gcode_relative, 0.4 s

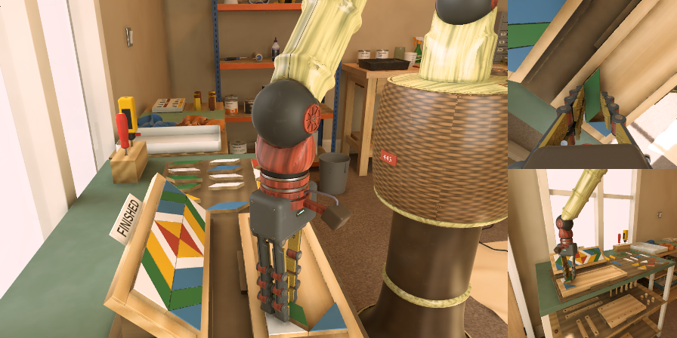R 647 340 60, 0 0 -100, -86 -51 1, 27. Base. Camera 837 759 445, -31 -88 -37, -94 34 -1

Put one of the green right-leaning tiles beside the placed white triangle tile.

G91 G1 X0.2 Y1.3 Z-1.2 A0.0 B0.0 C0.0 S19.2
